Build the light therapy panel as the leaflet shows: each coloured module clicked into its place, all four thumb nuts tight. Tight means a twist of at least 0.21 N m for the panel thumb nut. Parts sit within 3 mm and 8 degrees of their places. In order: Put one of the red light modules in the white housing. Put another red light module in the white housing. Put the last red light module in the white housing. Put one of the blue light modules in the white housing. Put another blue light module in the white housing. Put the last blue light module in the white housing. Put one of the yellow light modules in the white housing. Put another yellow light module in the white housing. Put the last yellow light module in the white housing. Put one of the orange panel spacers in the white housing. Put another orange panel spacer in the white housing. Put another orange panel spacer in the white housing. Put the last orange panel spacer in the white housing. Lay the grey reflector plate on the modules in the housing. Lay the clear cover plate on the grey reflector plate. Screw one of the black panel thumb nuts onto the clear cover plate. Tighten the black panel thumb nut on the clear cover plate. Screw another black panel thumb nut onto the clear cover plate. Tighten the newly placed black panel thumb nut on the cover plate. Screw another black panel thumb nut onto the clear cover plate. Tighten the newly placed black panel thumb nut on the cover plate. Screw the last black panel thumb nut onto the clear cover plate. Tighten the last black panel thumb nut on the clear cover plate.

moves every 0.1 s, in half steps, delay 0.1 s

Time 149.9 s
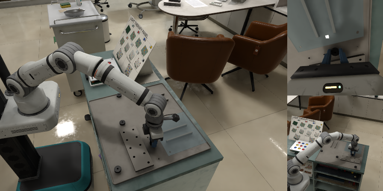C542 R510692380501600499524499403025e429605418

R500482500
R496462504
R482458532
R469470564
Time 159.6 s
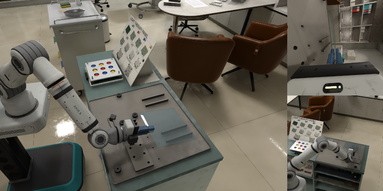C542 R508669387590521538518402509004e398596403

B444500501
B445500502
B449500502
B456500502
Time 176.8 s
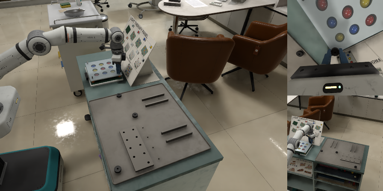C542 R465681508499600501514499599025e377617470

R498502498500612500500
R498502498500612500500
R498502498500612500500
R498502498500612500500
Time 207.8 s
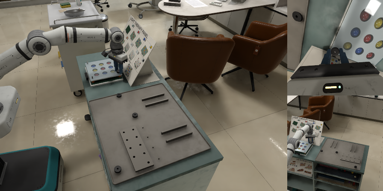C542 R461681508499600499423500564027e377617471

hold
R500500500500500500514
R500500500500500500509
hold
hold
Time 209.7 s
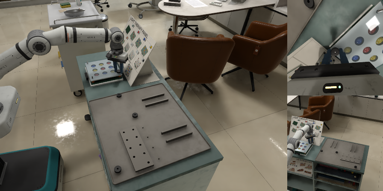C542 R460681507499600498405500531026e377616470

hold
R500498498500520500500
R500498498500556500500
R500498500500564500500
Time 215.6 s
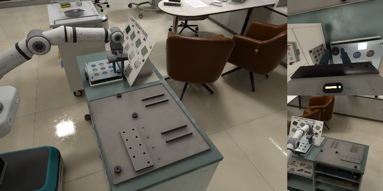C542 R459680505500600499406500466032e377616470

hold
R500500500
hold
R500500500500520500500
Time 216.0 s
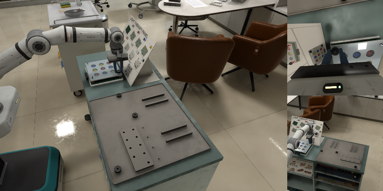C542 R459680505500600499406500466025e377616470

R500500500500554500500
R500498500500560500500
R500498502500534500500
hold
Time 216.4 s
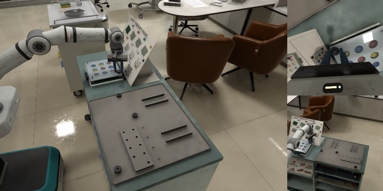C542 R459680506499600498400499496028e377616470

hold
R500498500500538498500
R500498500500568498500
R500498500500552500500
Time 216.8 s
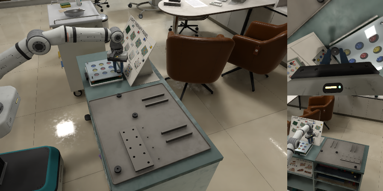C542 R459680507500600498401500516027e377616470

hold
hold
hold
R500498500500530500500
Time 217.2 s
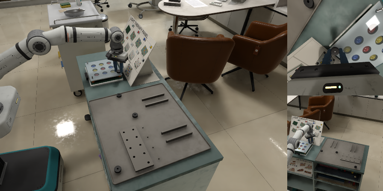C542 R460680507499600499405500532026e377616471

R500498500500562500500
R500500498500574500500
R500500498500570500500
R500500498500544500500
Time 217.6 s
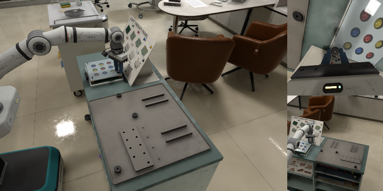C542 R461680508499600499426500568028e377617470

hold
R500500500500504498500
hold
hold
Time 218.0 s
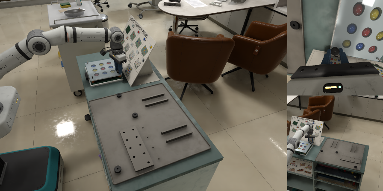C542 R462680509499600499436500577027e377616470

hold
hold
R502502500
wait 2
R502502500500500500515
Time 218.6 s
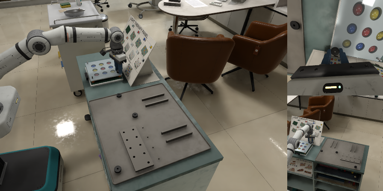C542 R462680509499600499436500577027e377616470

R502502500500500500509
hold
hold
R498498500500476500500
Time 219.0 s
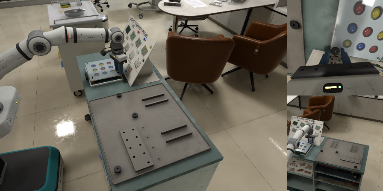C542 R462681509499600499436500577036e377617470

R498498500500436500500
R498500500500406500500
R500500500500396500500
R500500500500396500500
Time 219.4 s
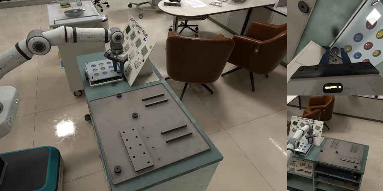C542 R460681507499600499406500535036e377616470

R500498498500396500500
R500498498500396500500
R500498498500396500500
R500500500500396500500
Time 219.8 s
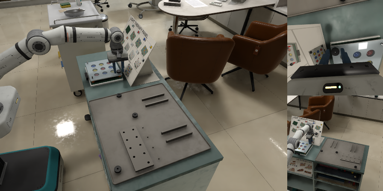C542 R459681504501600499413500450036e377616470

R500500500500396500500
R498500500500396500500
R498500500500396500500
R500498500500396500500
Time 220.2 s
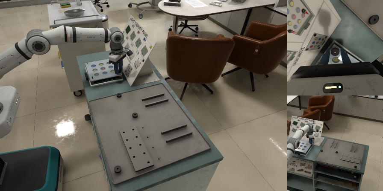C542 R460681501502600499465500406036e377615470

R502500500500396500500
R502502500500396500500
R500500500500396500500
R498498500500396500500
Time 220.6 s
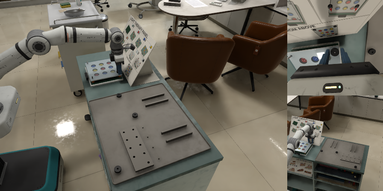C542 R464681500502600501541500409036e377616470

R500500500500396500500
R500500500500420500500
R500500500498462500500
hold
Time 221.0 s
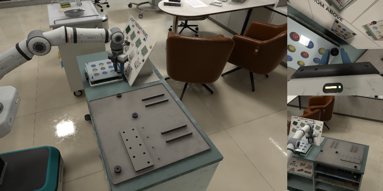C542 R466681501501600501588500453036e377617470

R498498500500498500500
hold
hold
R500500500500502500464
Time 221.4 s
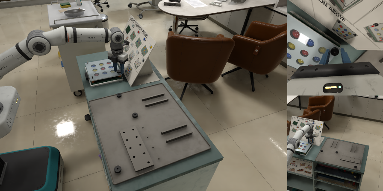C542 R466681501501600501589500454036e377616470

hold
hold
hold
hold
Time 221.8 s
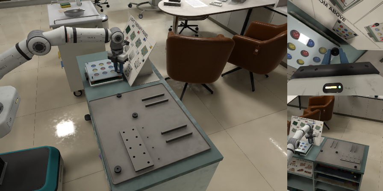C542 R466681502500600501589500453026e377617470

hold
R502500500500516498500
R500500500500546498500
R500500500500570500500
R498500500500576500500
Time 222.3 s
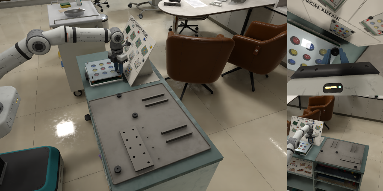C542 R465681501501600501576500436028e377616470

R498500500500558500500
R498500502500528500500
hold
hold
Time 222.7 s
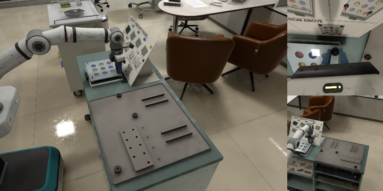C542 R464681500502600500551499414026e377616470

R498500502502530500500
R498500502502562500500
R498500502500574502500
R498500502500570502500
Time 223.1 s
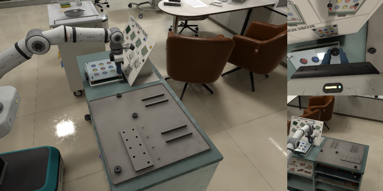C542 R462681500502600500517500401027e377616470

R498500502500544500500
R498498502500516500500
hold
hold
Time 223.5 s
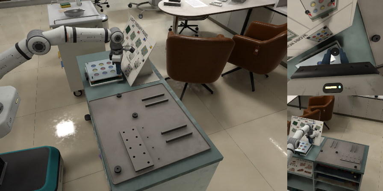C542 R462681501501600499498499400027e377616470

R498498502502534500500
R498498502502564500500
R498498502500548500500
hold
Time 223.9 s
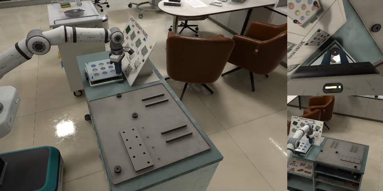C542 R460681501501600499470500405026e377616470

hold
hold
R500500502502530500500
R500500504502562500500
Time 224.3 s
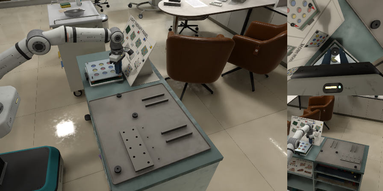C542 R460681501501600499464499407025e377616470

R500500502500574500500
R500500502500570500500
R500500502500544498500
R500500502500518498500
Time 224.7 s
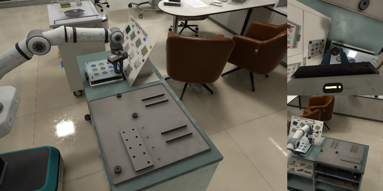C542 R459681503500600499424499435028e377616470

hold
hold
R502500502502530500500
R502500502502562500500
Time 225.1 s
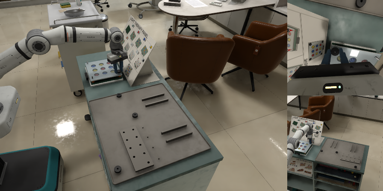C542 R459681504501600498417500445027e377616470

R502500502500574500500
R500500502500568500500
R500500502502544500500
hold
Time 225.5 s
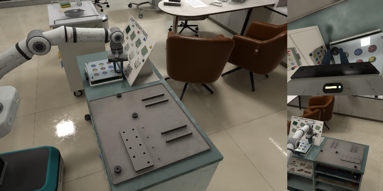C542 R459681506500600498401499484027e377616471

hold
hold
R502500498498528500500
R502500498498548500500
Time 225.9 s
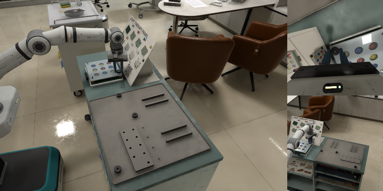C542 R459681506500600499401500490027e377616470

R500500500500536498500
hold
hold
hold
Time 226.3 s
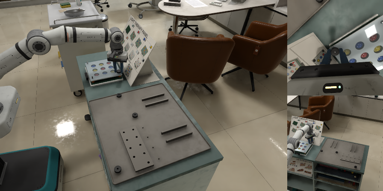C542 R459681507500600498401500511027e377616470

R502500500500532500500
R502500500500562500500
R502500500500574500500
R502500500500570500500
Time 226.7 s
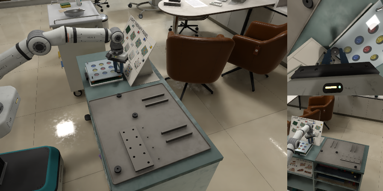C542 R460681508499600499408500539026e377617471

R502500500500544500500
hold
R500500498500504498500
hold
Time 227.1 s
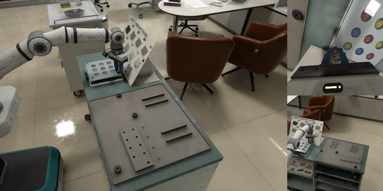C542 R461681508499600499421499561027e377617471

hold
R500500498500530500500
R500500498500554500500
R502500498500542500500
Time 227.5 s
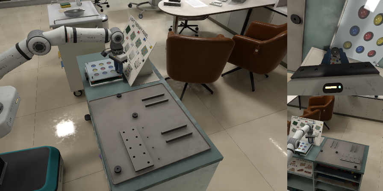C542 R462681509499600500435500576028e377616470

hold
hold
hold
R502498498500500500515
R502498498498500500509
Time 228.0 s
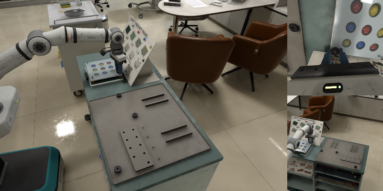C542 R462681509499600500441499580027e377617470

hold
hold
R498500502500476500500
R498500500502434500500
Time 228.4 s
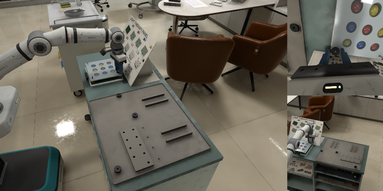C542 R462681508498600499439500579036e377617470

R498500500502406500500
R498498498500398500500
R498498500500396500500
R498498500500396500500
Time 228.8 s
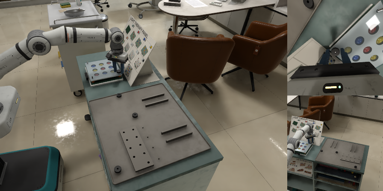C542 R460681507499600499403500523036e377616470

R500500500500396500500
R500500500500396500500
R500500500500396500500
R502498500500396500500
